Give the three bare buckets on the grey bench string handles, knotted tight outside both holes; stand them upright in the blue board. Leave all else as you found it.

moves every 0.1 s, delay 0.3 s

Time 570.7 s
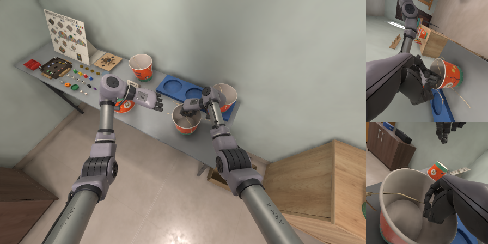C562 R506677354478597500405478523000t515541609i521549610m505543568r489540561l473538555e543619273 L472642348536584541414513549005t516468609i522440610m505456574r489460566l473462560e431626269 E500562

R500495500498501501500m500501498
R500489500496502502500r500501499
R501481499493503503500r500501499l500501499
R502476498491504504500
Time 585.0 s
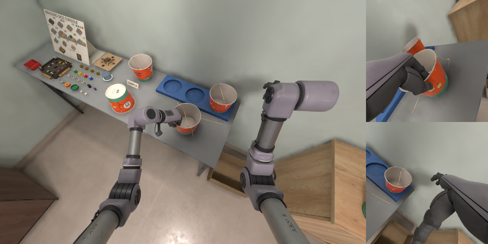C562 R585617329500600501533499595096t515462607i529632604m505634605r481633602l455623584e566634261 L493672336511599506412513454000t515462625i521448626m505451625r489452622l471449610e449644250 E500562

L500489501
L500482501
L500473500
L500467500t501492497r500501500l499501500
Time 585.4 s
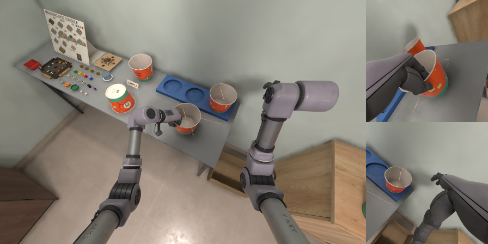C562 R585617329500600500533499595096t515462607i529632604m505634605r481633602l455623584e566634261 L493671336511599506412513454000t515462625i521448626m505451625r489452622l471449610e449644250 E500562

L500464500l499501500
L500466501l499501500
L500476500l499502499
L500486500l499502499
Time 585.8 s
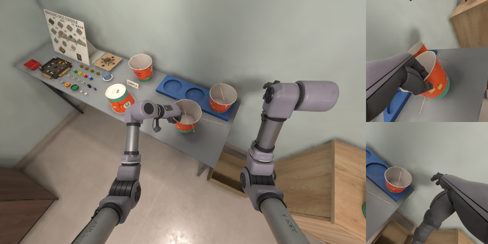C562 R585617329500600500533499595096t515462607i529632604m505634605r481633602l455623584e566634261 L493659336511599506412513454000t515462625i521447626m505451625r489452622l471449610e449642252 E500562

L500493500l499501500
L500498500l498500500
Ll498500500
Ll498501500
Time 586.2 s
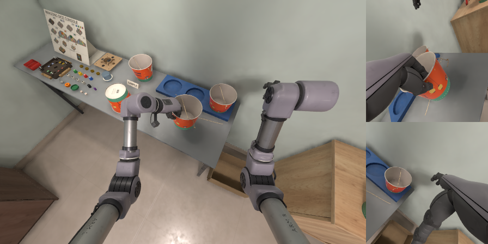C562 R585617329500600500533499595096t515462607i529632604m505634605r481633602l455623584e566634261 L493650336511599506412513454000t515462625i521448626m505451625r489453622l471449609e450640256 E500562

Ll498501500
Ll498501500
Ll498502499
Ll498501500
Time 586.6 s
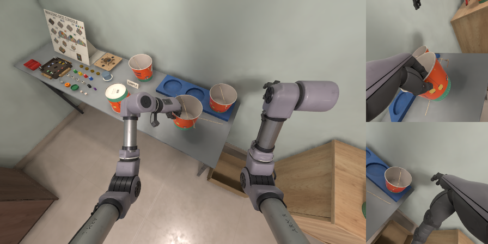C562 R585617329500600500533499595096t515462607i529632604m505634605r481633602l455623584e566634261 L493650336511599506412513454000t515462625i521448626m505451625r489453622l471448610e450640256 E500562

L500499500i500505498l498501500
L501494501l497500500
L504488503501500499500l498501500
L508477506502500498500l498501500
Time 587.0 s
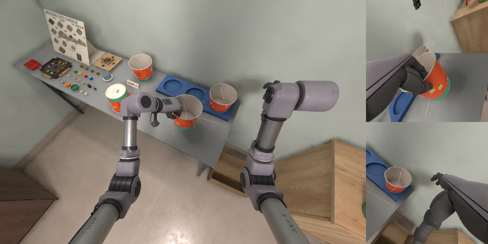C562 R585617329500600500533499595096t515462607i529632604m505634605r481633602l455623584e566634261 L493650336511599506412513454000t515462625i521448626m505451625r489453622l471449610e450640256 E500562

L511468509503499497500l497501500
L515464512503499497500l498502499
L520466514503499497500l498502499
L525474518503499497500l497501500
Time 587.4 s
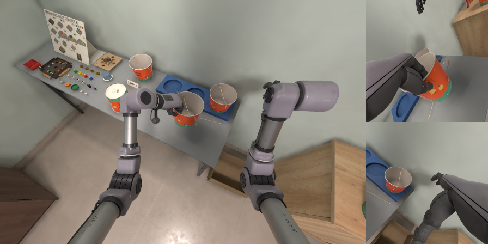C562 R585617329500600501533499595096t515462607i529632604m505634605r481633602l455623584e566634261 L496641339514599509413516454000t515462624i521447626m505451625r489452622l471448610e451636260 E500562

L530479522504499497500l497499500
L531483523504499498500l497500500
L529486522503500498500l497501500
L522491516502500498500l497500500
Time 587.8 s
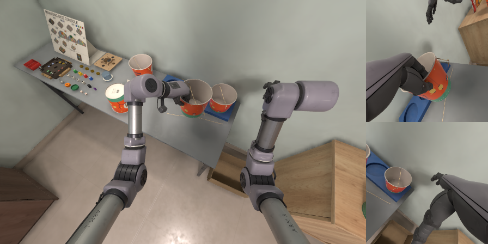C562 R585617329500600501533499595096t515462607i529632604m505634605r481633602l455623584e566634261 L505630345517598512414521454000t515462624i521447626m505451625r489452622l471449609e456631265 E500562

L515494511l497500500
L507498505501499499500l497501500
Lt500493498l497500500
hold
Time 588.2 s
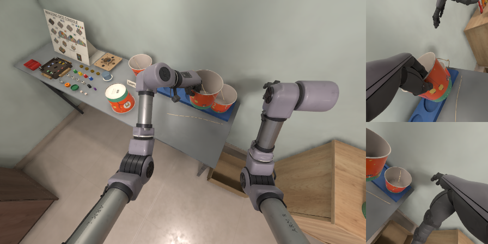C562 R585617329500600501533499595096t515462607i529632604m505634605r481633602l455623584e566634261 L517625354520597515415525454000t515462624i521447626m505451625r489452622l471447609e464622271 E500562

Ll500501500
hold
B502503498
B507510493
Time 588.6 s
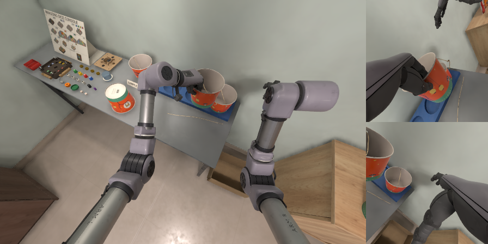C562 R585617329500600500533499595096t515462607i529632604m505634605r481633602l455623584e566634261 L517624354520597516415525454000t515462625i521447626m505451625r489452622l471447609e464622271 E500562

B513519487
L498499501 B520529481
B526537476
B531543471
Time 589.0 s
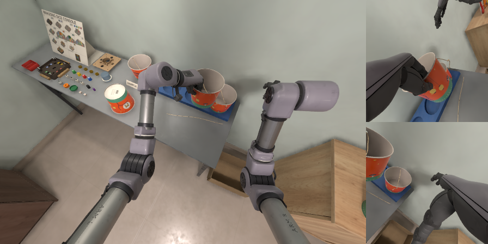C562 R584617329500600500533499594096t515462607i529632604m505634605r481633602l455623584e566634261 L517625355520597516415526454000t515462625i521447626m505451625r489452622l471448610e464622272 E500562

B536549467
B538552465
B540554463
B540554463
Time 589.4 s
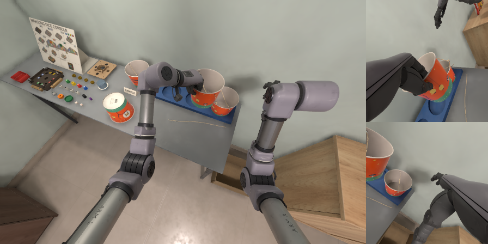C562 R587614329500600501534499594096t515462607i529632604m505634605r481633602l455623584e567631262 L520621356520597516414525455000t515462625i521447626m505451625r489452622l471448610e465619274 E500562

B539553464
B536549466
B532544470
B527538474
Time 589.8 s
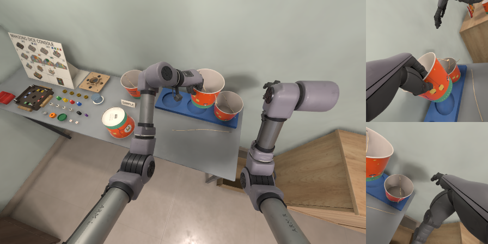C563 R581615329500600501531499595096t515462607i529632604m505634605r481633602l455623584e566633259 L514623353520597517416525453000t515462625i521447626m505451625r489452622l471448610e464620267 E500562

B522531479
B515521486
B508512492
hold
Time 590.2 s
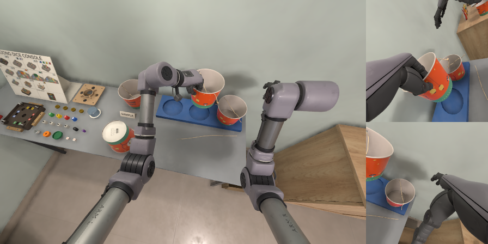C563 R581615329500600501533499595096t515462607i529632604m505634605r481633602l455623584e565632260 L514622354520597516415525454000t515462625i521447626m505451625r489452622l471448610e462620270 E500562

hold
hold
hold
hold
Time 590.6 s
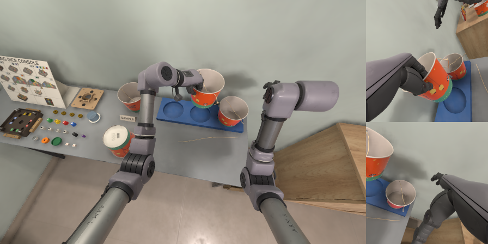C562 R582616328500600500532499595096t515462607i529632604m505634605r481633602l455623584e565633260 L514623353520597516416525453000t515462625i521447626m505451625r489452622l471448610e462620270 E500562

hold
hold
hold
hold
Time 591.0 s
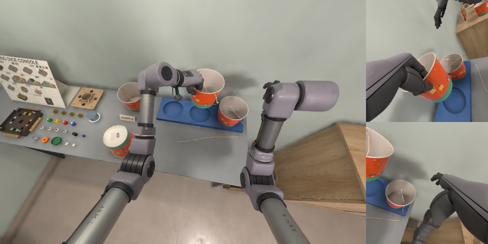C562 R582616328500600500532499595096t515462607i529632604m505634605r481633602l455623584e565633260 L514623353520597516416525453000t515462625i521447626m505451625r489452622l471448610e462620270 E500562

hold
hold
L500506500
L500514500501500500500
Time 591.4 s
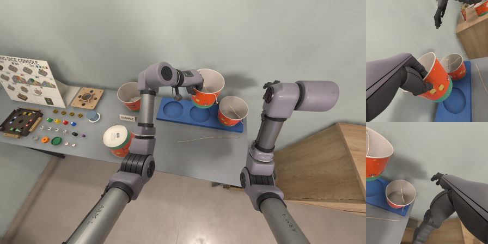C562 R582616328500600500532499595096t515462607i529632604m505634605r481633602l455623584e565633260 L514623353520597516416526453000t515462625i521447626m505451625r489452622l471448610e462620270 E500562

L500526500502500499500
L500536500
L500544499502499499500
L500546500503499499500
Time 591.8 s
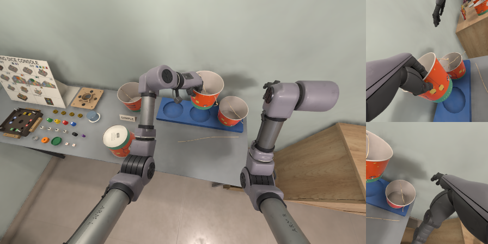C562 R582616328500600500532499595096t515462607i529632604m505634605r481633602l455623584e565633260 L514627353520596517416526453000t515462625i521447626m505451625r489452622l471448610e462622269 E500562

L500546500503499499500
L499541500
L499535500502500500500
L500528500
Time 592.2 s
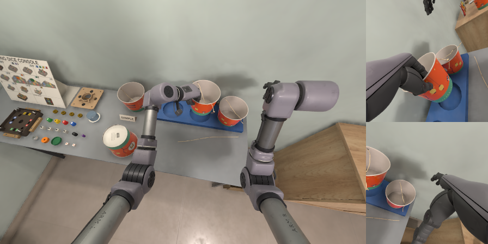C562 R582616328500600500532499595096t515462607i529632604m505634605r481633602l455623584e565633260 L515648353522595521417529453000t515462625i521447626m505451625r489452622l471448610e461630261 E500562

L500519500
L500510500
L500504500
hold
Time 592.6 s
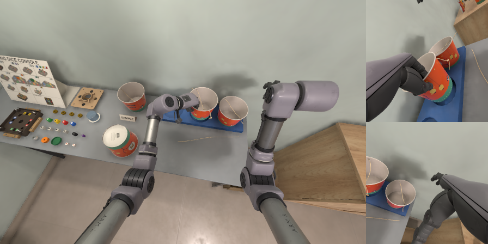C562 R582616328500600500532499595096t515462607i529632604m505634605r481633602l455623584e565633260 L514659353522595522416530454000t515462625i521447626m505451625r489452622l471448610e461633259 E500562

hold
hold
hold
hold
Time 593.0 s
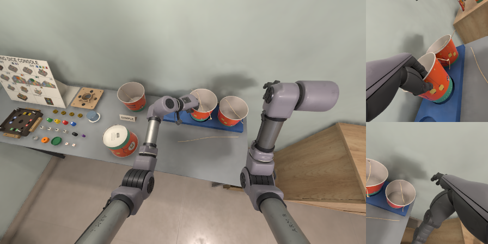C562 R582616328500600500532499595096t515462607i529632604m505634605r481633602l455623584e565633260 L514661353522595523417530454000t515462625i521447626m505451625r489452622l471448610e461633258 E500562

hold
L501499500
hold
hold
hold
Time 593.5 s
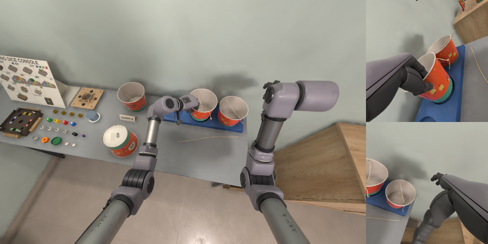C562 R582616328500600500532499595096t515462607i529632604m505634605r481633602l455623584e565633260 L514661353522595523417530454000t515462625i521447626m505451625r489452622l471448610e461633258 E500562

hold
L499502500500500499500
L499504500
L499508500
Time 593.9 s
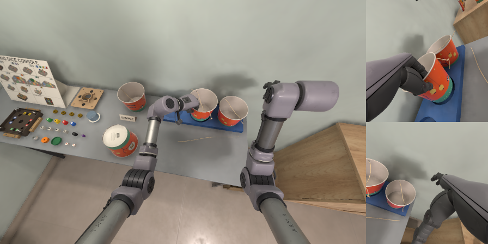C562 R582616328500600500532499595096t515462607i529632604m505634605r481633602l455623584e565633260 L515661353522595523417530454000t515462625i521447626m505451625r489452622l471448610e461633258 E500562

L499510500
L499512500
L500513500
L500511500
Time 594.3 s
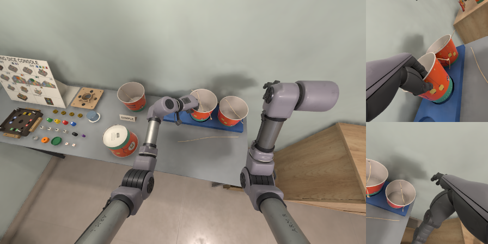C562 R582616328500600501532499595096t515462607i529632604m505634605r481633602l455623584e565633260 L514663353522595522417531454000t515462625i521447626m505451625r489452622l471448610e460633258 E500562

L500508500
L500506500
hold
hold
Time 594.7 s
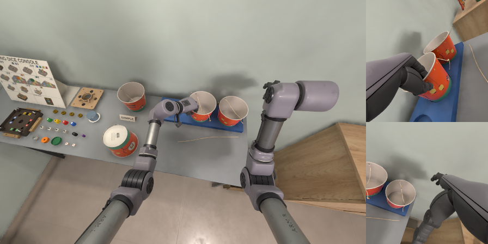C562 R582616328500600500532499595096t515462607i529632604m505634605r481633602l455623584e565633260 L514668353522595522417531454000t515462625i521447626m505451625r489452622l471448610e460634258 E500562

hold
Lt500497499i500502499
Lt500499500i500501500m500501500r500501500
Lt500501500i500499500m500499500r500499500l500499500
Lt500501500
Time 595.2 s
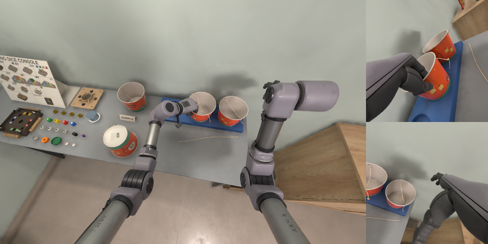C562 R582616328500600501532499595096t515462607i529632604m505634605r481633602l455623584e565633260 L514669353522595523417531454000t515462625i521447626m505451625r489452622l471448610e460634257 E500562

Lt500501500i500499500m500498500r500498500l500498500
Lt500501500i500499500m500498500r500498500l500498500
Lt500505500i501493500m500494500r499494500l499495500
Lt500507500i501491499m500489500r499491500l499493500
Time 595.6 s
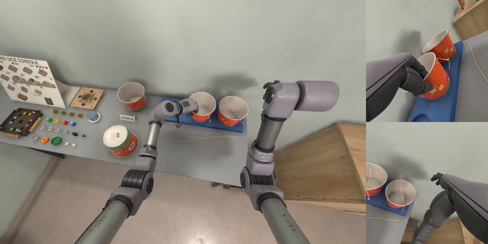C562 R582616328500600501532499595096t515462607i529632604m505634605r481633602l455623584e565633260 L514669353522595523417531454001t515464625i521446626m505450625r489451622l471447610e460634257 E500562

Lt500510499i501489499m500486500r499486500l498491500
Lt500511499i501490499m500486500r499484500l497488500
Lt500507500i501493500r499490499
Lt500503500r499494499l499493500
Lt500499500
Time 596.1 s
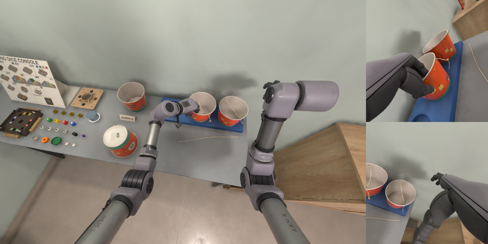C562 R582616328500600500532499595096t515462607i529632604m505634605r481633602l455623584e565633260 L514669353522595523417531454017t515470625i522437625m505440625r488442622l469440610e460634257 E500562

hold
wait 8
L500498500
L500495500
L500488500
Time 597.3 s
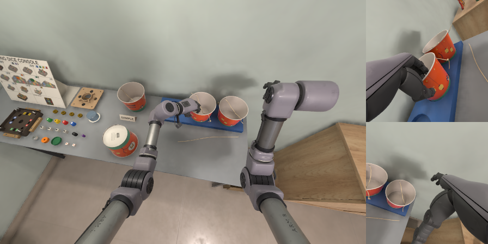C562 R582616328500600500532499595096t515462607i529632604m505634605r481633602l455623584e565633260 L514669353522595523417531454030t515476624i522431625m505431625r487431621l467430610e460634257 E500562

L500480501
L501474500
L501471497
L500469492t500504500i500496500m500496500r500496500l499496500
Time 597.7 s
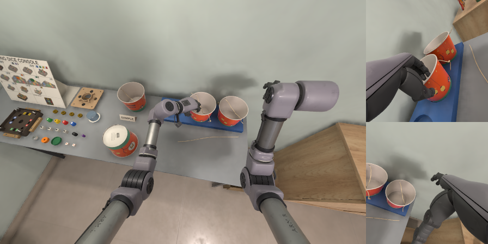C562 R582616328500600500532499595096t515462607i529632604m505634605r481633602l455623584e565633260 L514664353522595523417531454030t515476624i522431625m505431625r487431621l467430610e460633258 E500562

L499466487
L499466484
L500467483
L501472485
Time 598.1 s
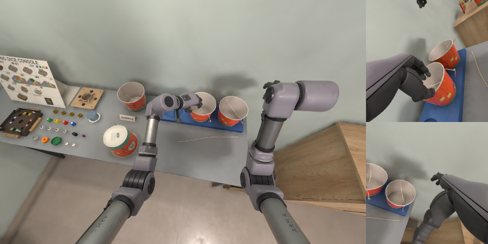C562 R582616328500600500532499595096t515462607i529632604m505634605r481633602l455623584e565633260 L514651350522595523417531454035t515478624i523428625m505428625r487428621l466427610e462634257 E500562

L500481490
L500489494
hold
hold
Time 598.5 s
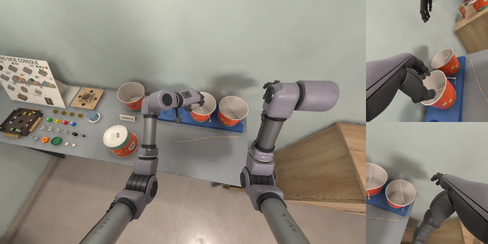C562 R582616328500600500532499595096t515462607i529632604m505634605r481633602l455623584e565633260 L514639344522595523417531454038t515479624i523427625m505427625r487427621l466426610e464635255 E500562

hold
hold
L498501500503504501500t500502500i500498500m500498500r500498500l500498500
L497503499508509502500t500503500i500497500m500497500r500497500l499497500
L494506498514516505500r500497500
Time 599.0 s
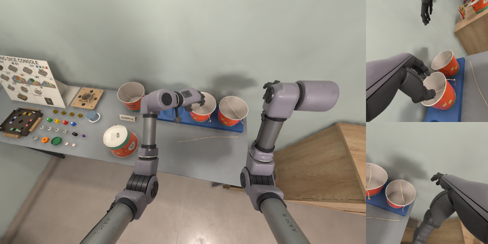C562 R582616328500600501532499595096t515462607i529632604m505634605r481633602l455623584e565633260 L514638343522595523417531454038t515479624i523427625m505427625r487427621l466426610e464635255 E500562

L491509497520522507500
L489510497524527508500
L488510497526529509500
L489508498527528508500
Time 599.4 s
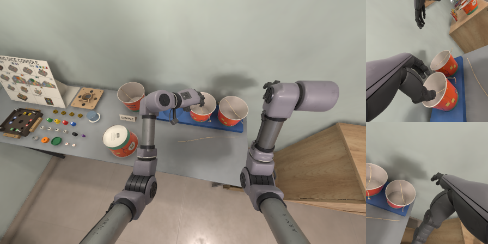C562 R582616328500600501532499595096t515462607i529632604m505634605r481633602l455623584e565633260 L513639343522593530411532469043t515482624i523424625m505424625r487424621l466423610e462636254 E500562

L489507498528528507500
L489505498530527505500
L488502499531525503500
L489501499533524501500
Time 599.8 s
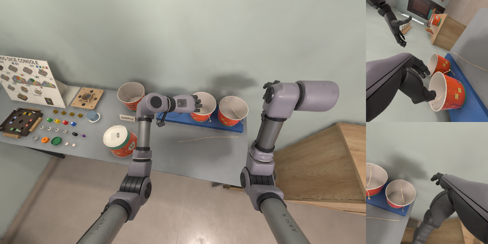C562 R582615328500600501532499595096t515462607i529632604m505634605r481633602l455623584e565633260 L508643343530577556405521523043t515482624i523424625m505424625r487424621l466423610e456638253 E500562

L489500499533524501500
L488498498534522500500
L487496498535520499500
L486494496536519497500
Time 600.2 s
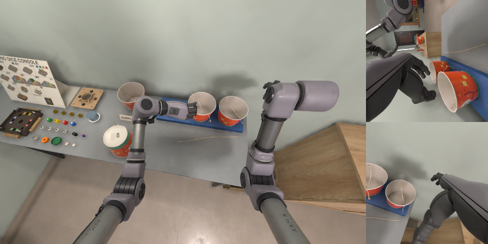C562 R582616328500600501532499595096t515462607i529632604m505634605r481633602l455623584e565633260 L504643342548553569418501557043t515482624i523424625m505424625r487424621l466423610e451639252 E500562

L485492496537517496500
L485491496538516495500
L485491495537515495500
L482490494538512494500
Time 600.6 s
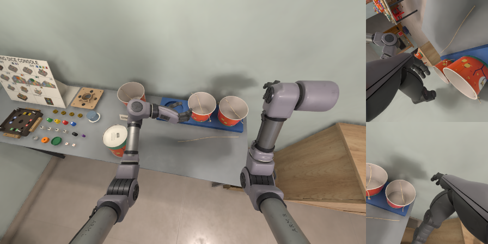C562 R582616328500600500532499595096t515462607i529632604m505634605r481633602l455623584e565633260 L500640341571516569438468571043t515482624i523424625m505424625r487424621l466423610e445640251 E500562

L480490493538510493500
L478490491540508493500
L477489490540506492500
L477489491537505492500
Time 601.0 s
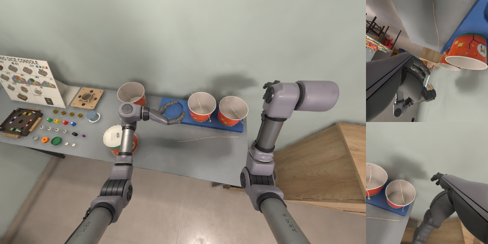C562 R582615328500600501532499595096t515462607i529632604m505634605r481633602l455623584e565633260 L492633338584472547448433553043t515482624i523424625m505424625r487424621l466423610e437641250 E500562

L479489492534504492500
L484491494527503494500
L491495496517502497500
L496498498508501498500
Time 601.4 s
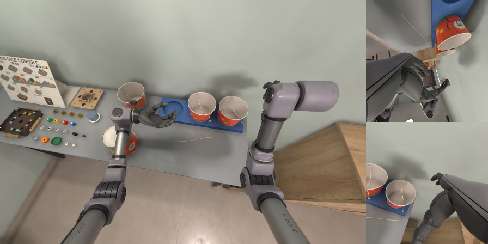C562 R582616328500600500532499595096t515462607i529632604m505634605r481633602l455623584e565633260 L482628332582445515443419516044t515482624i523424625m505424625r487424621l466423610e432641249 E500562

hold
hold
hold
L500489500
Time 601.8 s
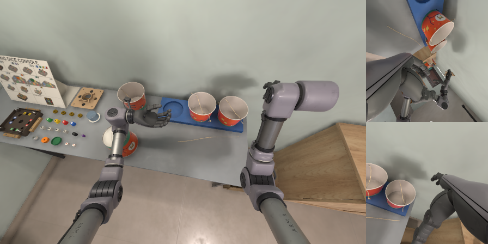C562 R582616328500600501532499595096t515462607i529632604m505634605r481633602l455623584e565633260 L479626330580440501440420500044t515482624i523424625m505424625r487424621l466423610e431640249 E500562

L500478500
L500472500
L500475500
L500484500
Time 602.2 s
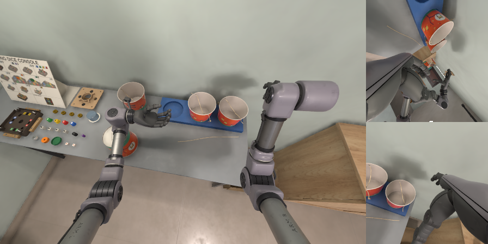C562 R582616328500600500532499595096t515462607i529632604m505634605r481633602l455623584e565633260 L479624330580439501439420500044t515482624i523424625m505424625r487424621l466423610e431640249 E500562

hold
hold
hold
hold
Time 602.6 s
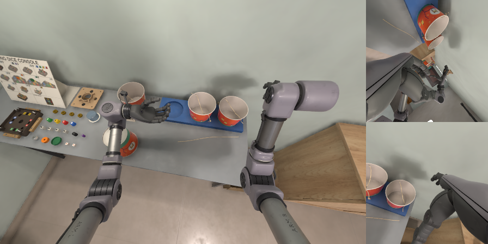C562 R582616328500600501532499595096t515462607i529632604m505634605r481633602l455623584e565633260 L479614330580440501440420500044t515482624i523424625m505424625r487424621l466423610e430639251 E500562

hold
B500503500
B499508499
B498515498
L499500500 B498522497
B498529496
